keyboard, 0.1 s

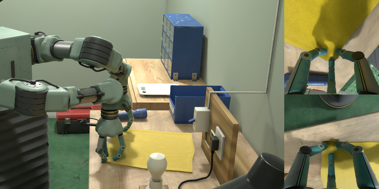R -85 737 1434, 0 100 0, 58 0 81, 27, tips 0 -20 146, 20 10 147, -19 10 147. L -62 737 1682, 0 100 0, -58 0 -81, 28, tips 0 21 147, 18 -12 146, -20 -11 146. Camera 1554, 1 33 94, 100 -4 0

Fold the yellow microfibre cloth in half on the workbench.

R> w1 x9 thumb 0 2 0 index -1 -1 0 middle 1 -1 0 L> s1 x8 thumb 0 -2 0 index -1 1 0 middle 2 1 0
